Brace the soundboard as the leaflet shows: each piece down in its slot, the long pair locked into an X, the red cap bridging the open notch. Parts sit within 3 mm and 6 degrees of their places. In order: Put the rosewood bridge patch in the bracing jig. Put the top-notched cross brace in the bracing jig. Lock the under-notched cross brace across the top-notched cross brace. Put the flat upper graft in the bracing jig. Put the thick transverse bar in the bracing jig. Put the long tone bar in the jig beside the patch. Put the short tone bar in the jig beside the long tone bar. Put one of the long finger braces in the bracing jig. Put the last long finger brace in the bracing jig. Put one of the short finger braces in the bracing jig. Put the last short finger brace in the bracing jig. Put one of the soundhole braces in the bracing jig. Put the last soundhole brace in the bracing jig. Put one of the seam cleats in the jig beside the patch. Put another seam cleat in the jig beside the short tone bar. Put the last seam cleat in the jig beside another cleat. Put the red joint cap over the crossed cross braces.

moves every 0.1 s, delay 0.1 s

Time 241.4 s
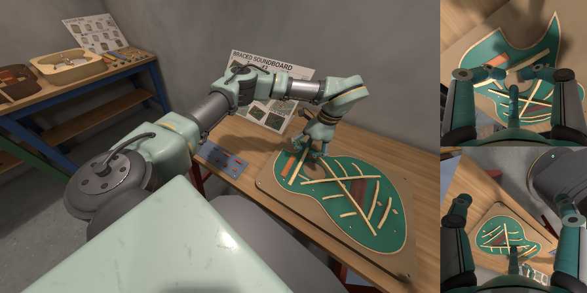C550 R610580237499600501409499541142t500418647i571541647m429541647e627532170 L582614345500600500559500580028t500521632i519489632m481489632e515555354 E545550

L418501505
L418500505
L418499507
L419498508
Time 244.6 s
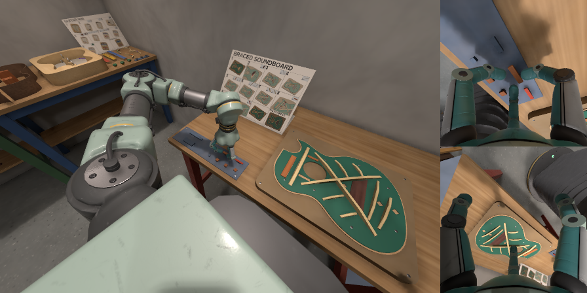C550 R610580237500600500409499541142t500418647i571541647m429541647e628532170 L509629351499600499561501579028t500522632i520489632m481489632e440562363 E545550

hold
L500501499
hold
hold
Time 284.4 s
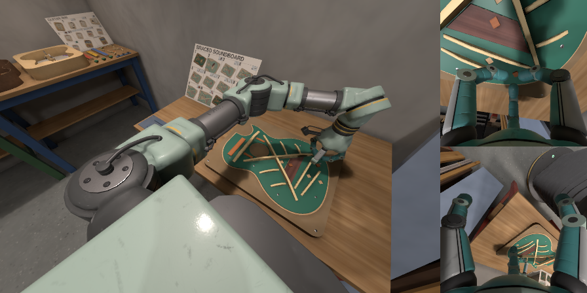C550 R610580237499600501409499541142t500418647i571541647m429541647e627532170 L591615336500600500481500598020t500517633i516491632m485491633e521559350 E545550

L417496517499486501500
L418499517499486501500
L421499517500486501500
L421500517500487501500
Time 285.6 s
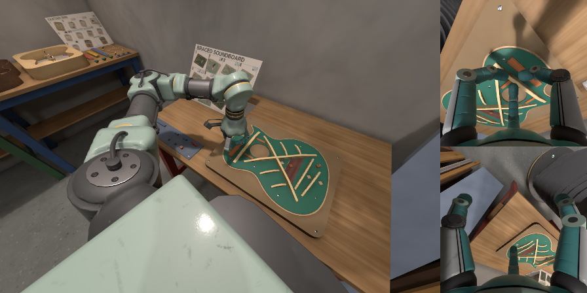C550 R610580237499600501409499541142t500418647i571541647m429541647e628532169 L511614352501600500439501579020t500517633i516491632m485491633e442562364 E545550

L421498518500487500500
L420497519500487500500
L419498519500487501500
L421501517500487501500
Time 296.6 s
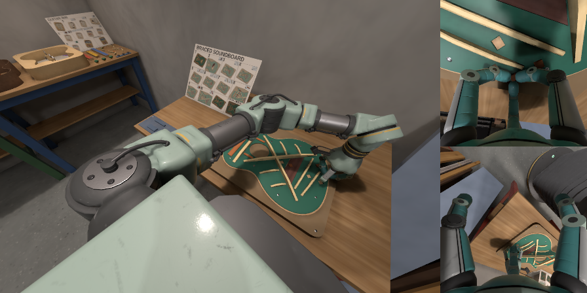C550 R610580237499600500409499541142t500418647i571541647m429541647e627532170 L602628323500600499486501599011t500512633i512493632m488493633e533567338 E545550

hold
Lt500498499i497501499m503502498
Lt500499499i499500499m501501499
Lt500501500i501500500m499500500
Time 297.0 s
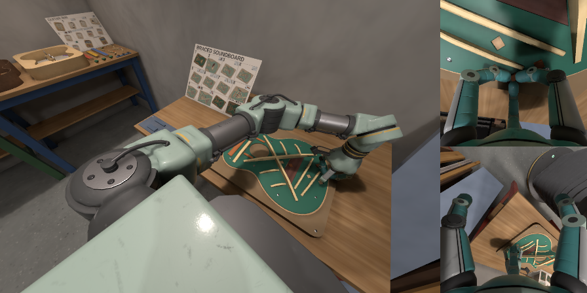C550 R610580237499600501409499541142t500418647i571541647m429541647e627532170 L602628323500600499486501599011t500512633i512493633m488493633e533567338 E545550

Lt500503500i502499500m498499500
Lt500504500i504498500m497498500
Lt500504500i503498500m497498500
hold
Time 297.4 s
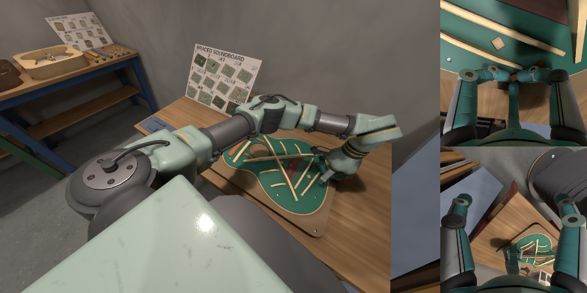C550 R610580237499600500409499541142t500418647i571541647m429541647e627532170 L602628323500600499486501599016t500516633i514492632m486492633e533567338 E545550

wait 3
L498498500
L498496500
L498494500
L498490500
L498485500
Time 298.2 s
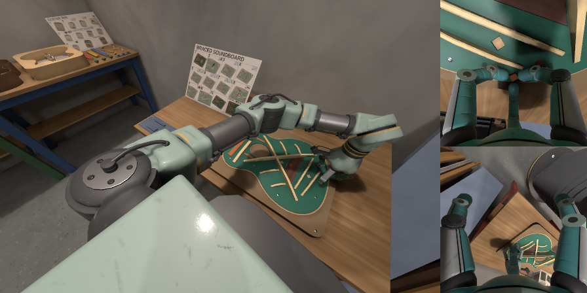C550 R610580237499600500409499541142t500418647i571541647m429541647e627532170 L602627323500600499486501599019t500517632i516491633m485491633e533567338 E545550

L499468501
L499454502
L499459502
hold
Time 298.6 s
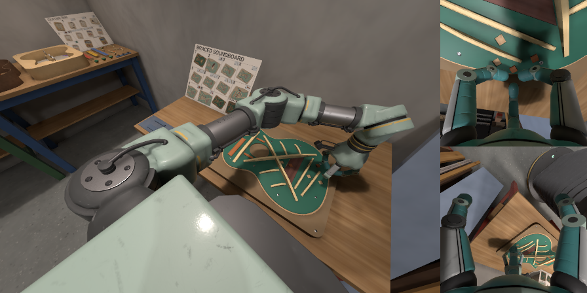C550 R610580237499600500409499541142t500418647i571541647m429541647e627532170 L602619324500600499486501599019t500517633i516491633m485491633e533561339 E545550

L498491500
hold
hold
hold
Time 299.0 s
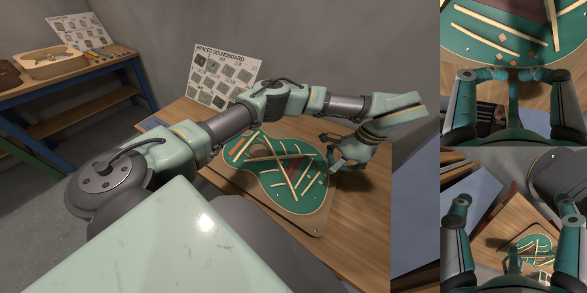C550 R610580237499600501409499541142t500418647i571541647m429541647e627532170 L602613324500600499486501599019t500517633i516491633m485491633e533557340 E545550

Lt500503502i502499502m498499502
Lt500516511i514492511m486492511
Lt500537517i534481517m466480517
Lt500555512i547473512m452472512
Lt500546502i541476502m458476502
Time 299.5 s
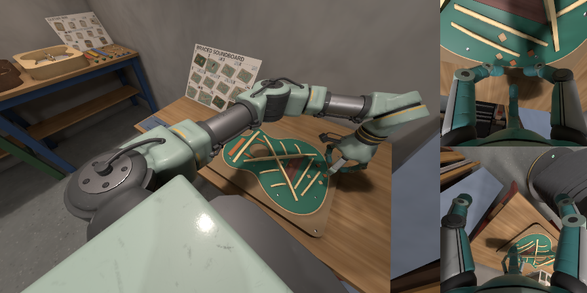C550 R610580237499600500409499541142t500418647i571541647m429541647e627532170 L602613324500600499486501599052t500534644i530483644m471483644e533557339 E545550

Lt500528497
Lt500511497
Li504498499
hold
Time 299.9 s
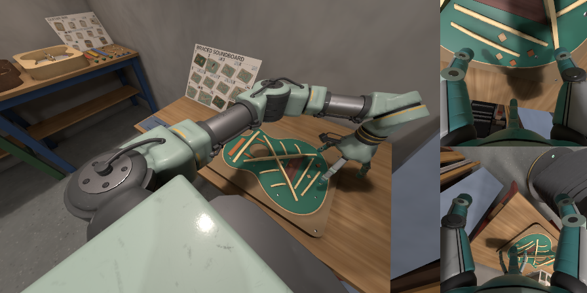C550 R610580237499600500409499541142t500418647i571541647m429541647e627532170 L602613324500600499486501599142t500581647i569460647m430460647e533557339 E545550

L499499500500504500500t500489500i492505500m507504500
L500499501500512500500t500487500i489506500m510506500
L502499502500522500500t500488500i490506500m510506500
L504499502500532500500t500493500i491505500m509505500
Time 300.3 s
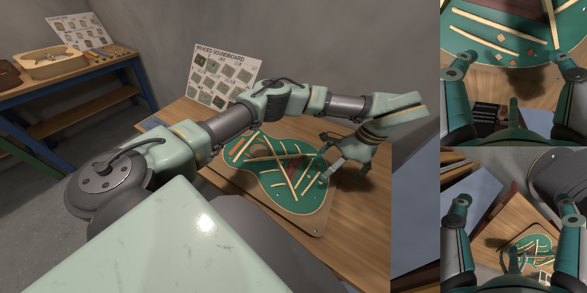C550 R610580237499600500409499541142t500418647i571541647m429541647e627532170 L603613324500600499494501600127t500571647i562464647m438464647e533557339 E545550

L505498503500538500500t500494500i490506500m510505500
L506498503500541499500i490506500m510505500e507496492
L505497503500539499500t500495500i490505500m509505500e507497493
L504498503500534499500t500493500i490506500m509506500
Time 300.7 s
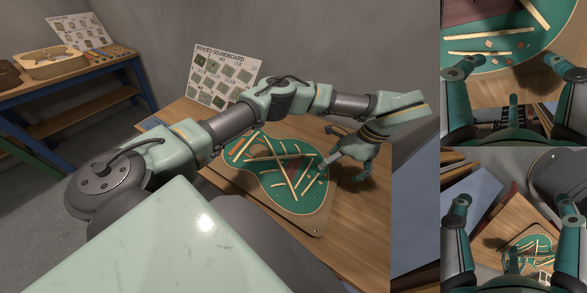C550 R610580237499600500409499541142t500418647i571541647m429541647e627532170 L605613325499600499536501593105t500564647i551471647m449470647e535555338 E545550

L502498502501524500500t500492500i490506500m510506500
L500498501501514500500t500492500i490506500m510506500
L499498500t500492500i490506500m510506500
Lt500492500i490506500m510506500
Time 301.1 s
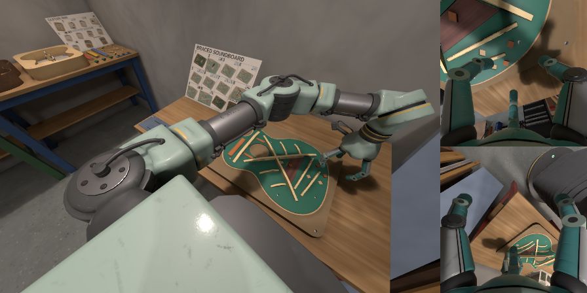C550 R610580237499600500409499541142t500418647i571541647m429541647e627532170 L606613326499600500559500580081t500554647i539478647m460477647e536553336 E545550

Lt500492500i489506500m511506500
Lt500489500i489506500m511506500
Lt500488500i489506500m511506500
Lt500487500i489506500m511507500
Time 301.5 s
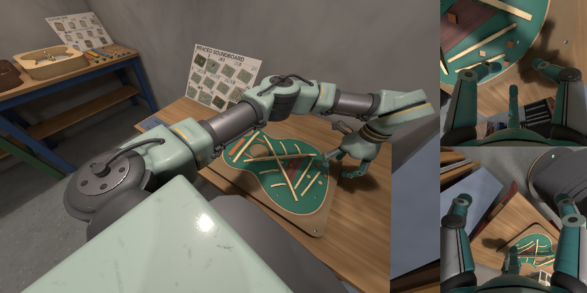C550 R610580237499600500409499541142t500418647i571541647m429541647e627532170 L606613326500600500560500580054t500542647i526485647m473484647e536553336 E545550

Lt500487500i489507500m511507500
Lt500487499i488507499m512507499
Lt500487499i494503499m506503499
Lt500487499i494503499m506503499
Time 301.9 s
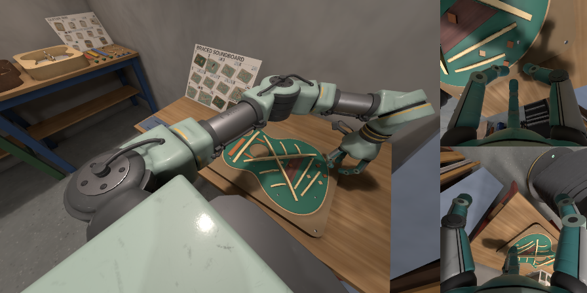C550 R610580237499600500409499541142t500418647i571541647m429541647e627532170 L606613326500600500560500580023t500526647i513492647m486492647e536553336 E545550

Lt500488500i497502500m504502500
Lt500500499i497502499m503502499
Lt500498498i493504497m507504497
Lt500499500i499500500m501500500
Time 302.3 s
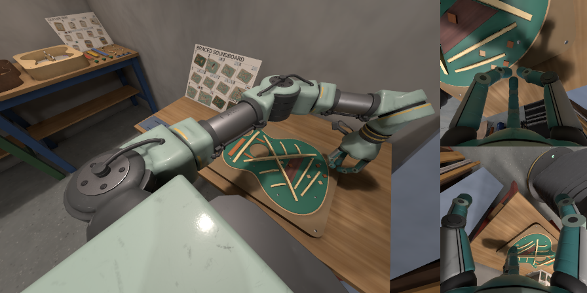C550 R610580237499600500409499541142t500418647i571541647m429541647e627532170 L606613326500600500560500580010t500516646i509495646m490494646e536553336 E545550

Lt500495500i497502499m503502499
Lt500496500i497502499m503502499
Lt500497499i497502498
L498504501t500497501i498501501m502501501
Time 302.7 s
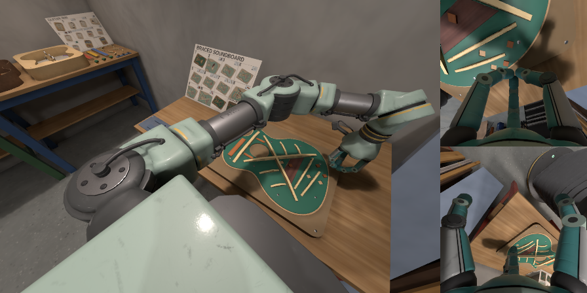C550 R610580237499600500409499541142t500418647i571541647m429541647e627532170 L606613326500600500560500580002t500512645i506497645m493497645e536553336 E545550

L496512502
L495519503t500497501m503501501
L496521503t500495500i497501500m504501500
L497520503t500495500
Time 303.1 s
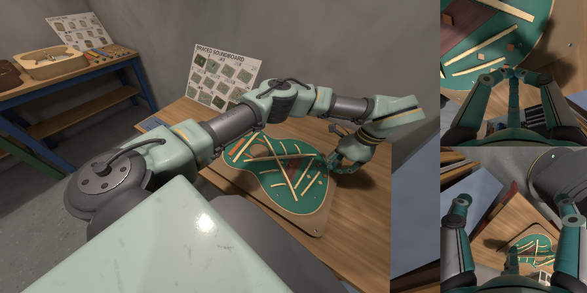C550 R610580237499600501409499541142t500418647i571541647m429541647e627532170 L606617326499600500560500580001t500510647i507497647m493497647e535556337 E545550

L497518503t500497499i496502498m504502498
L497513502t500493497i490505495m510506495
L497509501t500490494i485508491m515509491
L498505501t500487493i483510489m517510489
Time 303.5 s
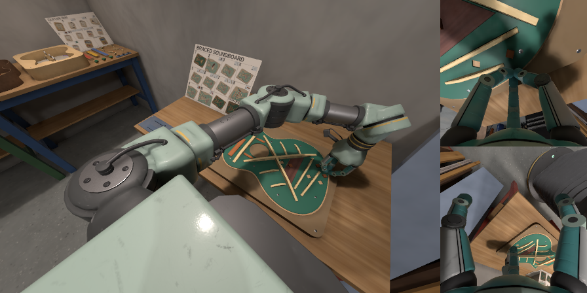C550 R610580237499600500409499541142t500418647i571541647m429541647e627532170 L605623327499600500560500580000t500508647i506497647m494497648e535560337 E545550

Lt500488493
L498501499
L496499497
L493499495
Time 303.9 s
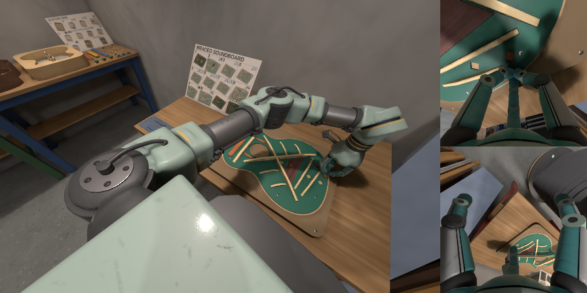C550 R610580237499600500409499541142t500418647i571541647m429541647e627532170 L605625327500600500560500580000t500507647i506497647m495497647e535561337 E545550

L492499493
L491498492
L491498492499500500500i485509490
L490498492
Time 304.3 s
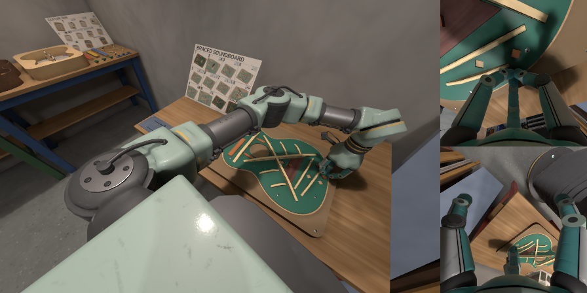C550 R610580237499600500409499541142t500418647i571541647m429541647e627532170 L603625325500600500560500580000t500507647i504497647m496497647e534561338 E545550

L490498492
L490499492
L491499492
L492499493
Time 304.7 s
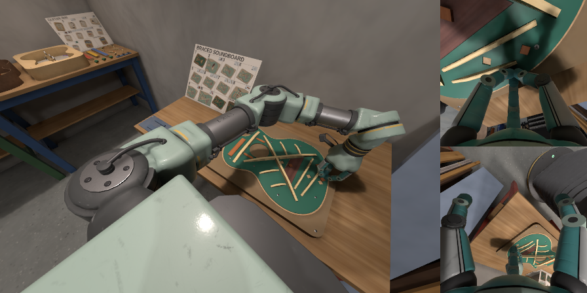C550 R610580237499600500409499541142t500418647i571541647m429541647e627532170 L600625323500600500560500580000t500507647i505497647m495497647e532561340 E545550

L493499495
L494499496
L495499496
L495499496
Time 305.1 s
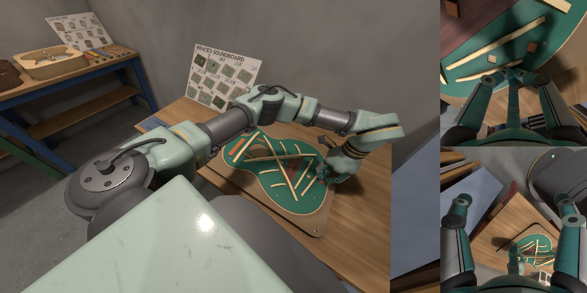C550 R610580237499600500409499541142t500418647i571541647m429541647e627532170 L599625321500600500560501580000t500507647i504497647m496497647e531562341 E545550

L495499497
hold
L498498500
L499497500
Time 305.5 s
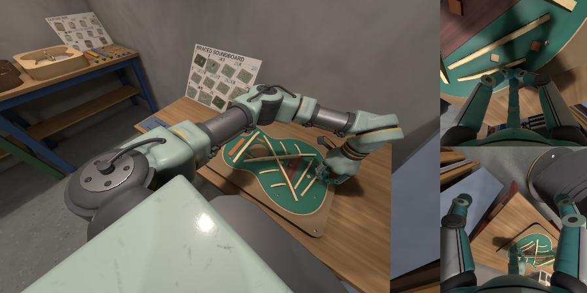C550 R610580237499600500409499541142t500418647i571541647m429541647e627532170 L598625320500600500560501580000t500508647i505497647m495498647e530562342 E545550

L500495500
L499489499
L499482499
L499474497
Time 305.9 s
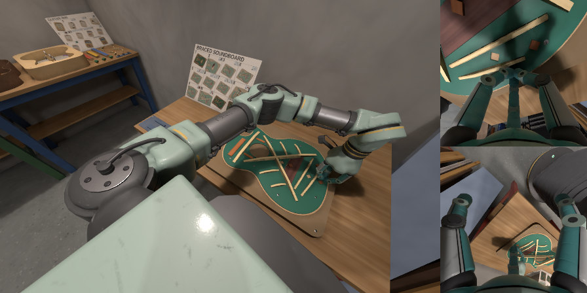C550 R610580237499600500409499541142t500418647i571541647m429541647e627532170 L598623320499600500560501580000t500508647i505498647m495498647e531561342 E545550

L501469496
L501472495
hold
L499491498
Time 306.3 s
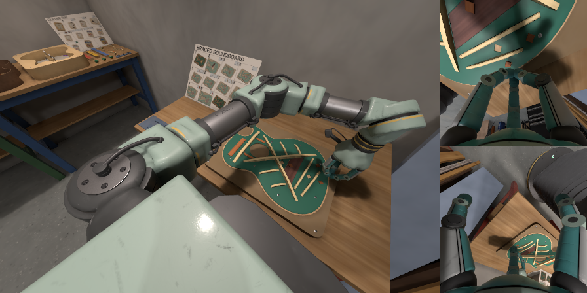C550 R610580237499600500409499541142t500418647i571541647m429541647e627532170 L599614319500600500560501580000t500508647i505498647m495498647e531555341 E545550

hold
hold
hold
L503499517500501500500
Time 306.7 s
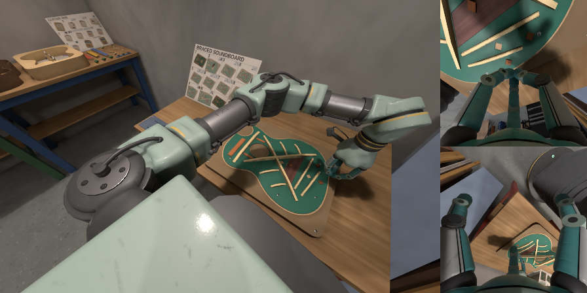C550 R610580237499600500409499541142t500418647i571541647m429541647e627532170 L599613318499600500560501580000t500508647i505498647m495498647e531554341 E545550

L509499534500502500500t500491495i489506492m511506492
L512499548500503499500t500498498i497501497m503501497
L512499549t500503500i503498499m497497499
L508499536501502499500i504498500m497497500
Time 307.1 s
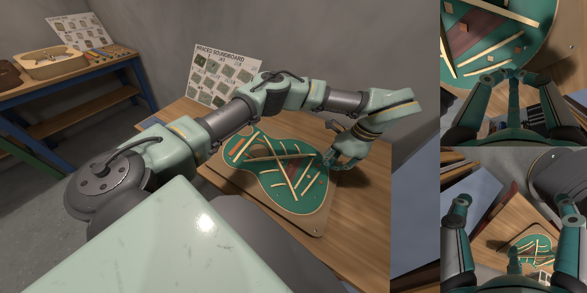C550 R610580237499600501409499541142t500418647i571541647m429541647e627532170 L602613329499600499562501579000t500508647i506497647m494497647e532553341 E545550

Lt500502500i503498500m497498500
hold
hold
L498498500500500500500
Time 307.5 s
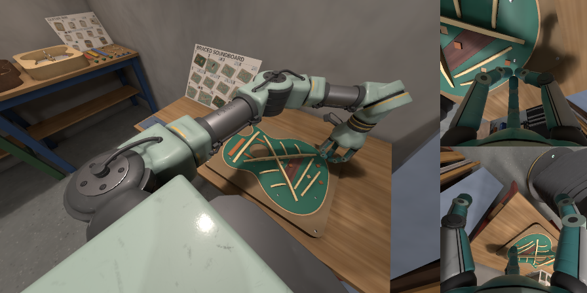C550 R610580237499600500409499541142t500418647i571541647m429541647e627532170 L604613336500600500563500578006t500511647i509495647m491495647e532552340 E545550

hold
hold
hold
L498507501t500495500i495503500m505503500
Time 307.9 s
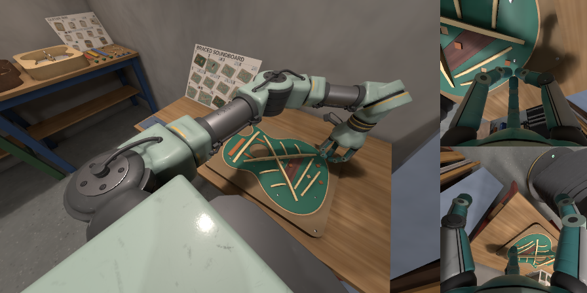C550 R610580237499600500409499541142t500418647i571541647m429541647e627532170 L604613336500600500563500578006t500511647i510495647m490494647e533552340 E545550

L498515503
L497522505t500495500i495503500m505503500
L497522506t500497498i496502497m505503497
L497519505t500492496i490505494m510506494
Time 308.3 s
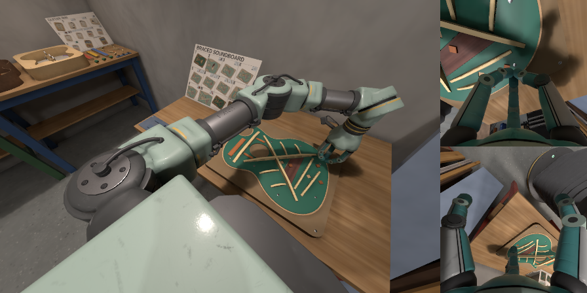C550 R610580237499600501409499541142t500418647i571541647m429541647e627532170 L604618337500600500563501578000t500508648i507496648m493496648e533555340 E545550

L498515504t500488494i485508491m515508491
L498511502t500487493i484509490m516509489
L498507500m516509490
L498504499
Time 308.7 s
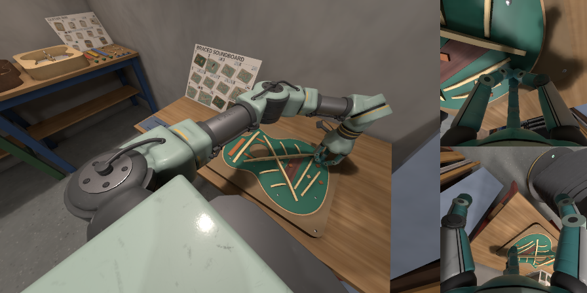C550 R610580237499600500409499541142t500418647i571541647m429541647e627532170 L603624339500600500563501578000t500506647i506496647m494496647e532559340 E545550

L498502499
L496501498t500488494
L494500496
L492500494
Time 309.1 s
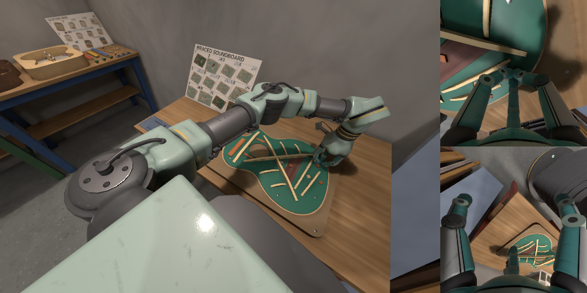C550 R610580237499600501409499541142t500418647i571541647m429541647e627532170 L603625338500600500563500578000t500506647i506496647m494496647e532560340 E545550

L491500493e497506503
L491500493
L491500493
L490500492
